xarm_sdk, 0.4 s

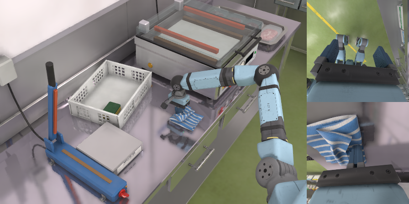R 283 -840 867, -6 5 -100, 71 -70 -8, 0. L 575 -14 1031, 0 0 -100, 0 -100 0, 94. Camera 609 420 2071, -11 -74 -66, -99 15 1
right.set_servo_cartesian([282.8, -840.1, 866.5, -175.5, 0.2, 45.1])
right.set_gripper_position(0)
left.set_servo_cartesian([575.3, -13.9, 1030.6, -180.0, 0.0, 0.0])
left.set_gripper_position(850)

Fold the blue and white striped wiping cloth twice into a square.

right.set_servo_cartesian([282.7, -840.0, 866.4, -175.4, 0.2, 45.2])
right.set_gripper_position(8)
